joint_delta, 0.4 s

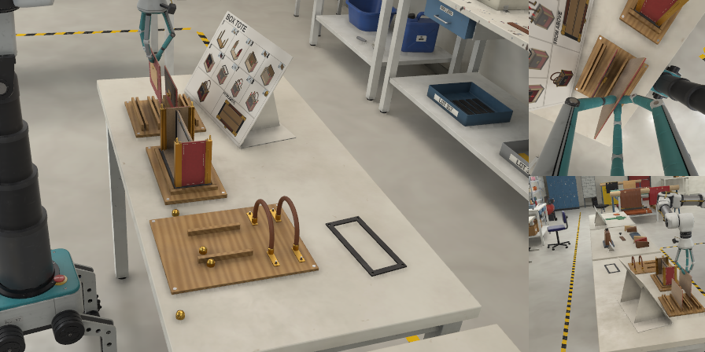R joints 97 16 -103 96 -85 78 86, 439 67 188, 0 0 -100, -99 13 0, 0, tips 0 -7 198, 4 4 198, -3 4 199. Torso joints 477. Base. Camera -89 -1647 909, 41 75 -53, 90 -43 8

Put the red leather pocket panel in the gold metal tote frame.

R547505538499551549491553t500530485i464478478m536477476
